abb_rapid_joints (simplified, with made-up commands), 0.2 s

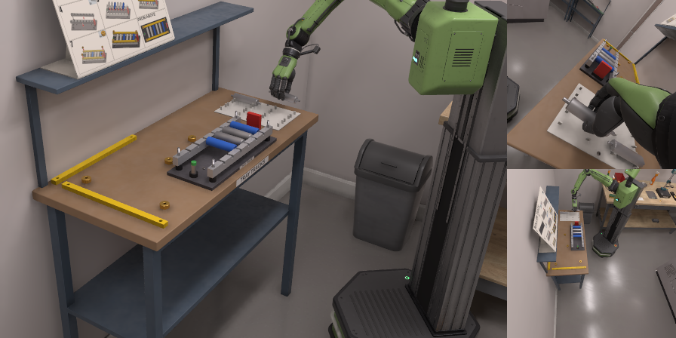R joints -53 112 88 31 70, 424 -431 73, 0 0 -100, 63 78 0, 22, tips 16 29 124, 20 65 125, 4 65 125, -13 65 122. Torso joints 753. Base. Camera 915 1672 964, -16 -86 -49, -99 16 5
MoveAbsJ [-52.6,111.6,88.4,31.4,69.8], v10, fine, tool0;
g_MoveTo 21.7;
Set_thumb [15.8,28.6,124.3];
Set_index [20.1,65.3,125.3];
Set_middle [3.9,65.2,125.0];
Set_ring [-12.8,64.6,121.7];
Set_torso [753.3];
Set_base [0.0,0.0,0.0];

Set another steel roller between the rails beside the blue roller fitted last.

MoveAbsJ [-52.6,111.6,88.4,31.4,69.9], v10, fine, tool0;
g_MoveTo 6.7;
Set_thumb [18.0,56.7,113.7];
Set_index [19.9,48.3,119.5];
Set_middle [4.7,57.6,122.1];
Set_ring [-12.4,61.2,120.7];
Set_torso [755.0];
